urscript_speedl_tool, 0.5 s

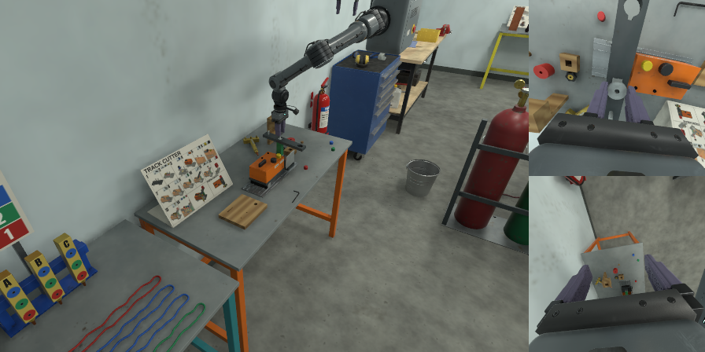R 488 352 2229, 0 100 0, 84 0 -55, 94. L 74 844 1636, 1 100 0, -54 1 -84, 33. Base. Camera 1079, -1 57 82, 100 1 0

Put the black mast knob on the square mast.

speedl(in_tool([0.000, 0.000, 0.000, 0.00, 0.00, 0.00]), a=5) # right
rq_move(0) # right
speedl(in_tool([-0.001, -0.001, 0.006, 0.00, 0.00, 0.00]), a=5) # left
rq_move(254) # left
set_base([0.000, 0.000, 0.000])
